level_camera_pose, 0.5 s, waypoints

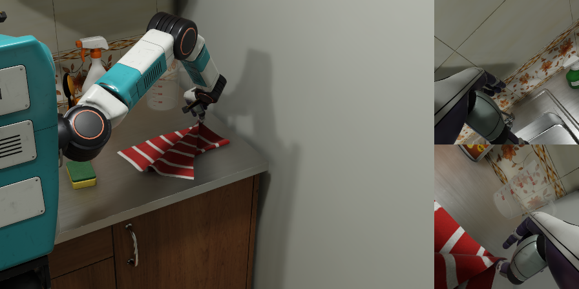R -32 1051 1777, 15 96 25, -52 -14 84, 8, tips 15 29 122, 15 66 123, 6 37 87, -9 31 78, -18 33 70. L -615 777 1558, 0 100 0, 53 0 -85, 93, tips 15 10 122, 21 -103 119, 4 -105 123, -13 -106 119, -28 -102 98. Camera 1086, 2 54 84, 100 -3 0
R492763694515596525448486584008t500500500i500500500m500500500r500500500l500500500 L346694640500600500553500415093t500500500i500500500m500500500r500500500l500500500

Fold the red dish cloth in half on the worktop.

R494748689511594531448479583016t500494500i499505500l501500501 L346694639
